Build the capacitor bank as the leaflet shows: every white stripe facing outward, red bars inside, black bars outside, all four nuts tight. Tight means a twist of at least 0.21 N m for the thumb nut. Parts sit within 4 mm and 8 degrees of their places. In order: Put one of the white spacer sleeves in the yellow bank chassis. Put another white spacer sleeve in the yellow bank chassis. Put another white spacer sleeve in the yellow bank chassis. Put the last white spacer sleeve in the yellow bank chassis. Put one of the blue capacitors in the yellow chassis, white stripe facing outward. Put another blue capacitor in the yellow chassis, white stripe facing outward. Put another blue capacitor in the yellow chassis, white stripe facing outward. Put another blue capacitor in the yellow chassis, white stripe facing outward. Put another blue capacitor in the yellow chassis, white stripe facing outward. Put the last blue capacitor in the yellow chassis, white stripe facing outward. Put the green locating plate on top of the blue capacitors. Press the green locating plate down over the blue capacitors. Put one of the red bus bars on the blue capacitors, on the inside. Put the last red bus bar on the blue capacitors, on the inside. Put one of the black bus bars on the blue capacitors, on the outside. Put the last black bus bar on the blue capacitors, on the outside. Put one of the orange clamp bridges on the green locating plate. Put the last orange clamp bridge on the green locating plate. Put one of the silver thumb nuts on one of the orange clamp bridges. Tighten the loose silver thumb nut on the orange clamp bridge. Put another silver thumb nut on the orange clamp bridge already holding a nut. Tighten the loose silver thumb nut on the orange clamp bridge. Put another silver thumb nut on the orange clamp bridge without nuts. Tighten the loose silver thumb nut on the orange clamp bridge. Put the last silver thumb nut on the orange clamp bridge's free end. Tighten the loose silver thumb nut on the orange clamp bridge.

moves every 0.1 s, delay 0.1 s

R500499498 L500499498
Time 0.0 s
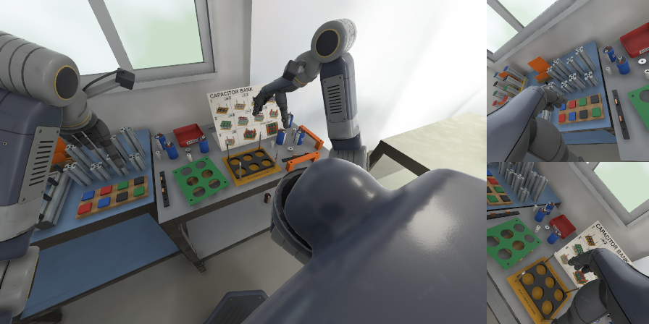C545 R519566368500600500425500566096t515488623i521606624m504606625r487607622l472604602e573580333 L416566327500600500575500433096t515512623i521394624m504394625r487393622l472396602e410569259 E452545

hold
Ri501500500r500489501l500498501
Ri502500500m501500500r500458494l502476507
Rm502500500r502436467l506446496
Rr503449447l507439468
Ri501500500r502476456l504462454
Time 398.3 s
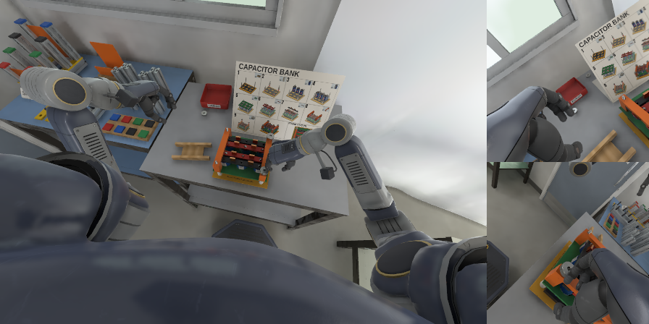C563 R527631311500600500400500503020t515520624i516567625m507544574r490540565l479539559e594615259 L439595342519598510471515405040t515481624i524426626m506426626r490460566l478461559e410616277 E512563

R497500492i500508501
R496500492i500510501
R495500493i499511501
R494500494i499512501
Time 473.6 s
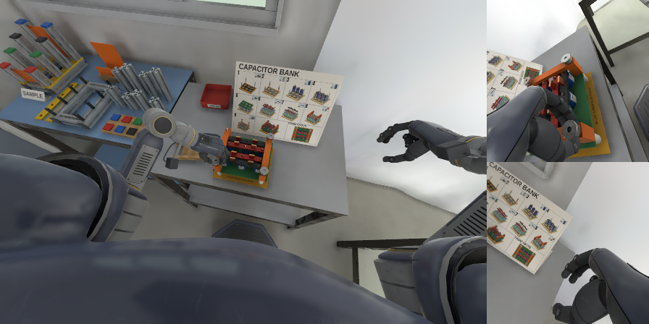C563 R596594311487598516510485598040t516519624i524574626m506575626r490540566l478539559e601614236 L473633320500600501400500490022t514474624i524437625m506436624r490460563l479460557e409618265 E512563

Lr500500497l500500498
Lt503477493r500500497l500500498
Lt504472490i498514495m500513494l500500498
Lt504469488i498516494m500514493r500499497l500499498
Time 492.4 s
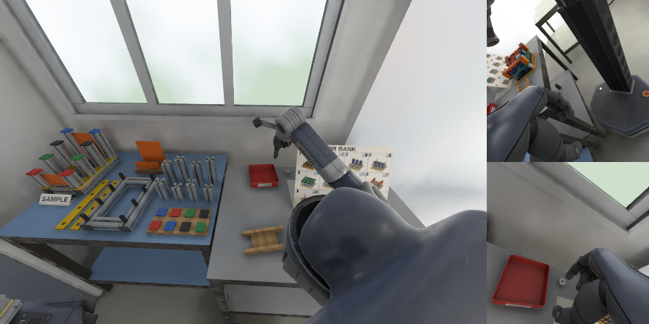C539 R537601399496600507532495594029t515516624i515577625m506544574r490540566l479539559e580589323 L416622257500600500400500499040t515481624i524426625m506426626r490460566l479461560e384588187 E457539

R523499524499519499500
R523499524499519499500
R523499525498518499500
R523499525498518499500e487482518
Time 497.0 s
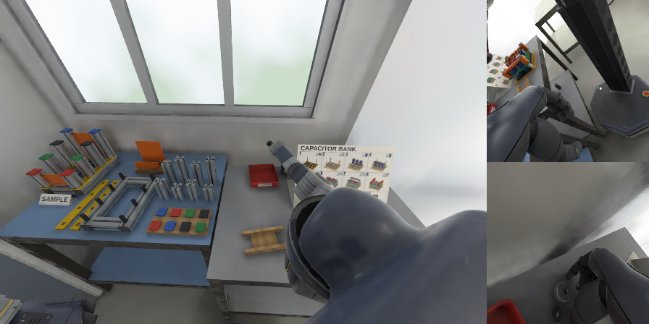C539 R562659428500600500587500548029t515516624i515577625m506544574r490540566l479539559e554596337 L416622257500600500400500499040t515481624i524426625m506426626r490460566l479461560e384588186 E457539

Ri500495500
Rt500504500i500494500
Rt500504500i500494500
Rt500504500i500494500
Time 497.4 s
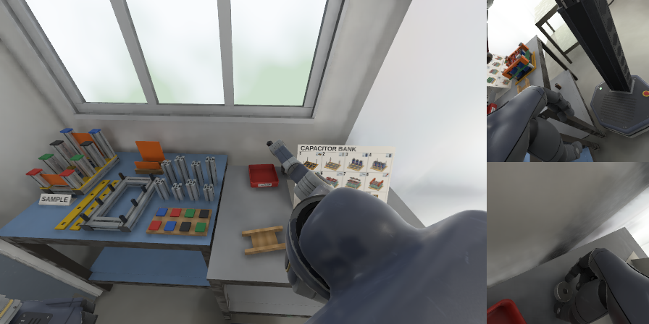C539 R562659428500600500587500548019t515523624i515570626m506544574r490540566l479539559e554596337 L416622257500600500400500499040t515481624i524426625m506426626r490460566l479461560e384588186 E457539

Rt500504500i500494500
Rt500501500i500494500
Rt500503499i500496499
Rt501509498i502491497m500500498r500500498l500500499
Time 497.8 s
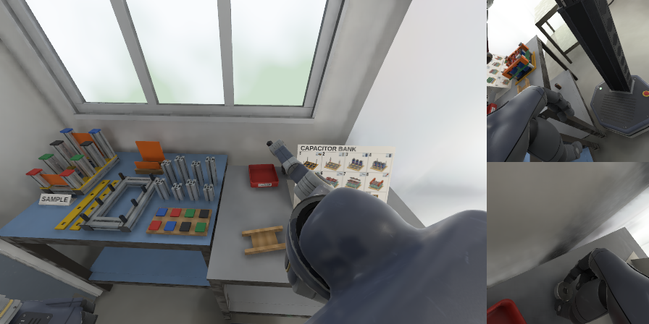C539 R562659428500600500587500548015t515524625i515566626m506544574r490540566l479539559e554596338 L416622257500600500400500499040t515481624i524426625m506426626r490460566l479461560e384588186 E457539

R500499499t501515496i502487495m500500497r500500497l500500497
Rt501515496i502487496m500500497r500500497
Rt502516496m500500497r500500497
Rm500500497r500500497l501500498
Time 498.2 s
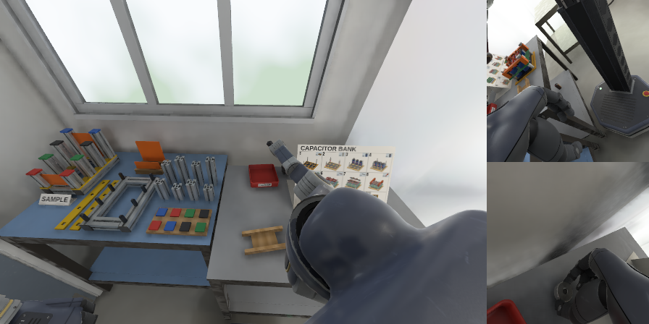C539 R562659428500600500587500548013t515526624i515565625m506544571r490540563l479540557e554596338 L416622257500600500400500499040t515481624i524426625m506426626r490460566l479461560e384588186 E457539

Ri502487496m500500497r500500497l501501498
Rm500500497r500500497l500501498
Rm500500497r500500497l500500498
Rm500500497l500500498
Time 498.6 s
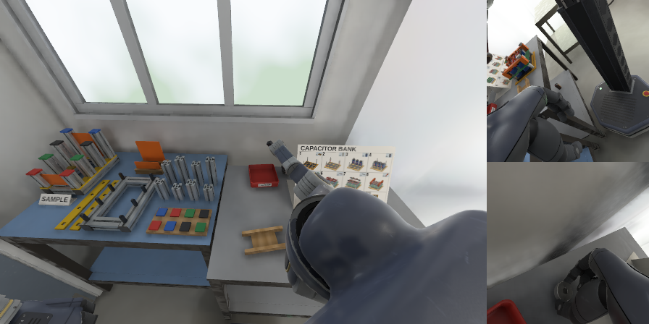C539 R562659428500600500587500548013t515526624i515565625m506544568r490540560l479540554e554596338 L416622257500600500400500499040t515481624i524426625m506426626r490460566l479461560e384588186 E457539

hold
R500493498m500500497r500501498l500501498
R500484498
R498472498500499500500e510490501
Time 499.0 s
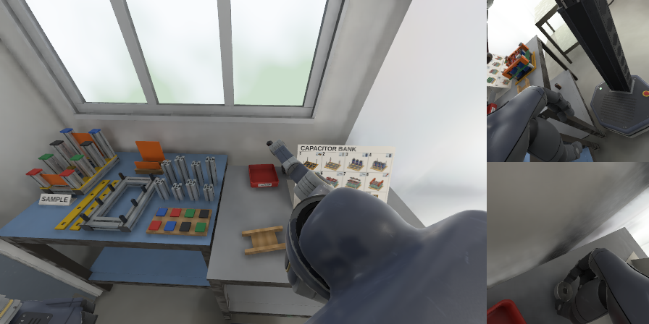C539 R562657428500600500587500548013t515526624i515565625m507544564r491540557l479541552e555595337 L416622257500600500400500499040t515481624i524426625m506426626r490460566l479461560e384588186 E457539

R493462497500498500500m500501499r499501499l500501499
R483459495500495500500
R469462492501492501500
R460468489501490501500r500502500
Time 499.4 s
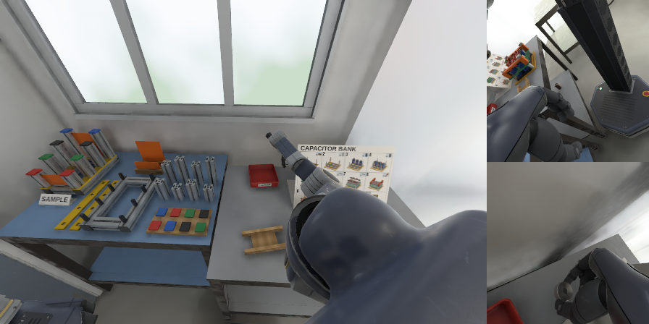C539 R557642427500600501585500553014t515526624i515565625m507545563r490541556l478542551e560592337 L416622257500600500400500499040t515481624i524426625m506426626r490460566l479461560e384588186 E457539

R457471487501489500500
R457473484501487500500e502498500
R457476479500486500500e503499499
R458479474500486500500e503501498
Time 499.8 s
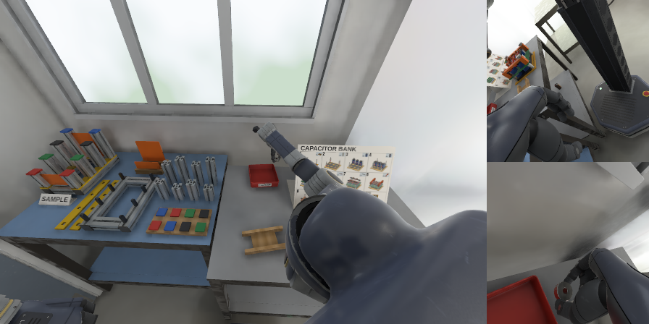C539 R538630421499600503574498567014t515526624i515565625m507545563r490543556l478542551e562592336 L416622257500600500400500499040t515481624i524426625m506426626r490460566l479461560e384588186 E457539

R460482471500486501500e502503498
R462484469499485501500e501503498
R463485466499484500500e501503498
R463487464499484500500e500502499
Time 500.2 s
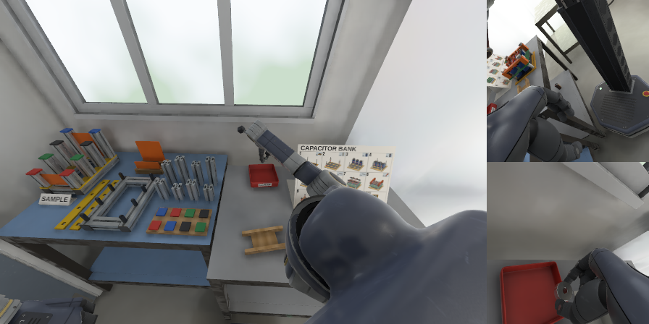C539 R521622409499600503557498582014t515526624i515565625m507545563r490543556l478542551e563593334 L416622257500600500400500499040t515481624i524426625m506426626r490460566l479461560e384588187 E457539

R464489463499484500500e498502500
R465489463498484500500e495502501
R465489463498484500500e493500503
R465489464499484499500e491498506
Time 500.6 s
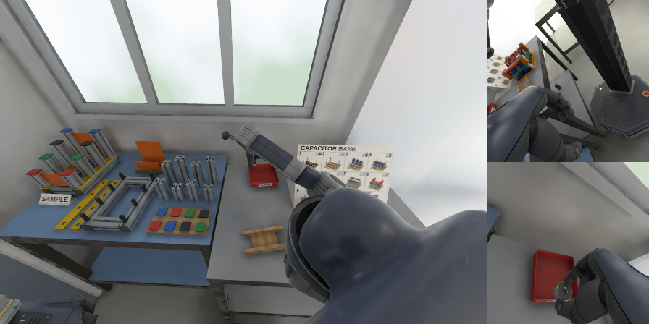C539 R506617393499600501536499593014t515526624i515565625m507545563r490543556l478542551e562594334 L416622257500600500400500499040t515481624i524426625m506426626r490460566l479461560e384588187 E457539

R465490464499485499500e488498508
R469490468499487500500e487498508
R476491475499490500500e490499506
R486494484499493500500e492498504
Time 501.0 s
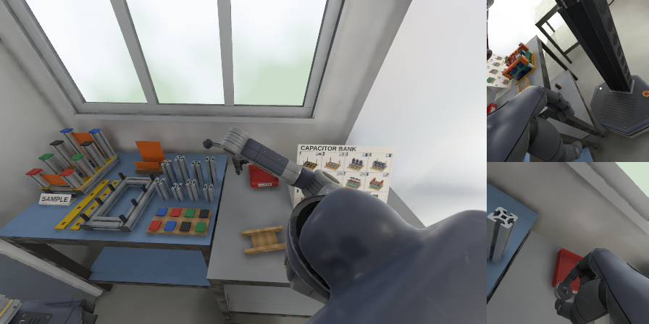C539 R492613379500600501516500599014t515526624i515565625m507545563r490543556l478542551e558593337 L416622257500600500400500499040t515481624i524426625m506426626r490460566l479461560e384588187 E457539

R494497493
hold
hold
hold
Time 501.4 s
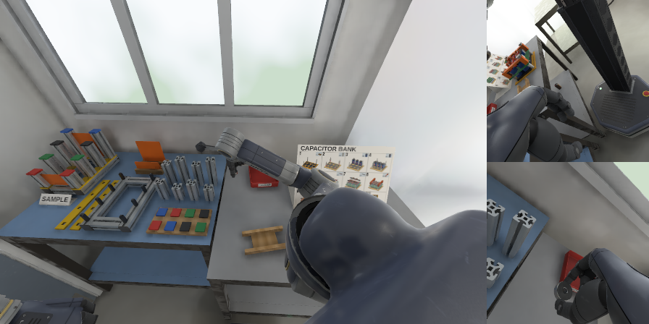C539 R489612376500600500512500599014t515526624i515565625m507545563r490543556l478542551e557593338 L416622257500600500400500499040t515481624i524426625m506426626r490460566l479461560e384588187 E457539

R501499499
hold
R501500499
R501500499
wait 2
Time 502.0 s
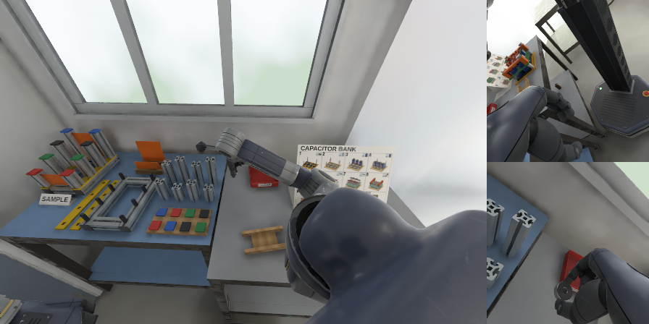C539 R489612376500600500512500599014t515526624i515565625m507545563r490543556l478542551e557594338 L416622257500600500400500499040t515481624i524426625m506426626r490460566l479461560e384588187 E457539

B500500497
B498501488
R501499499 B496502475
B494502461
B492503449
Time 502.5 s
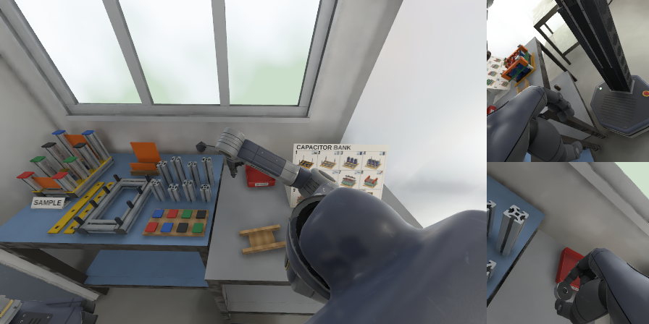C539 R490612376500600500512500599014t515526624i515565625m507545563r490543556l478542551e560593336 L417623257500600500400500499040t515481624i524426625m506426626r490460566l479461560e384588188 E457539

B491504440
B490505433
B489505428
B488505426
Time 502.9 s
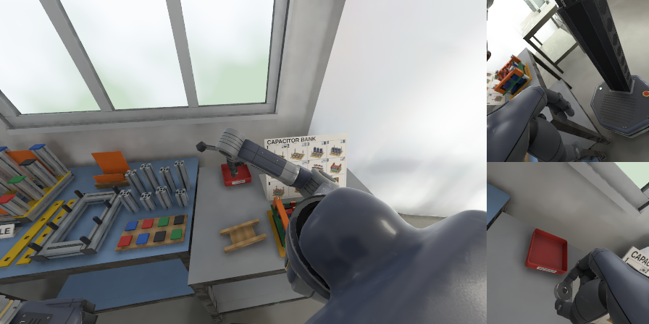C539 R489612376500600500512500599014t515526624i515565625m507545563r490543556l478542551e560593335 L416622257500600500400500499040t515481624i524426625m506426626r490460566l479461560e383588189 E457539

B489505426
B489505429
B490504434
B491503442
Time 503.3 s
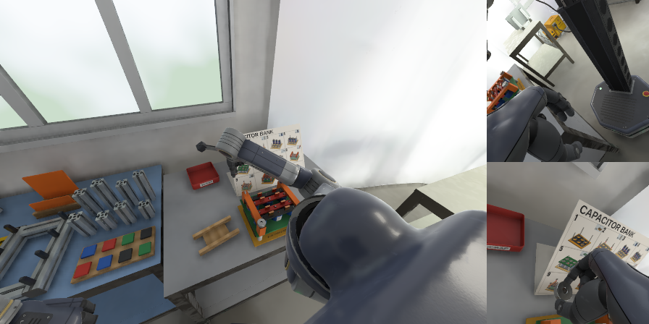C539 R489612376500600499512501599014t515526624i515565625m507545563r490543556l478542551e560594336 L416622257500600500400500499040t515481624i524426625m506426626r490460566l479461560e383588189 E457539

B493503452
B494503464
B496502476
B499500489
